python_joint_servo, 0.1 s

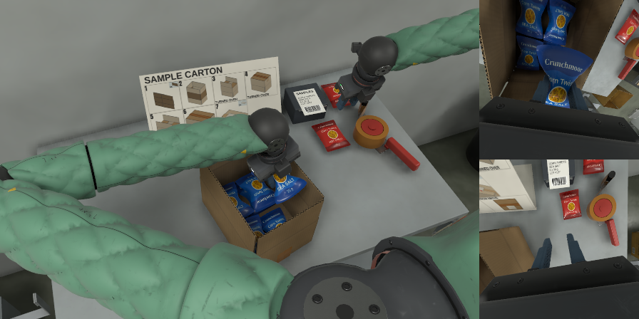R joints 90 54 -110 124 -117 69 78, 661 -219 281, 26 0 -97, 0 -100 0, 31. L joints 78 45 -101 133 -112 68 100, 518 59 269, 3 -23 -97, 16 -96 24, 34. Torso joints 860. Base. Camera 22 385 1110, 55 -25 -80, -39 -92 2
right.servo_j([1.576, 0.940, -1.928, 2.172, -2.047, 1.212, 1.353])
right.gripper.move(0.031)
left.servo_j([1.358, 0.791, -1.759, 2.325, -1.961, 1.195, 1.746])
left.gripper.move(0.034)
torso.move(0.860)
base.move(0.000, 0.000, 0.000)

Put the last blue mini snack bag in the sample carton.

right.servo_j([1.575, 0.940, -1.928, 2.172, -2.049, 1.211, 1.354])
left.servo_j([1.303, 0.769, -1.802, 2.289, -2.047, 1.151, 1.745])
left.gripper.move(0.033)
torso.move(0.861)
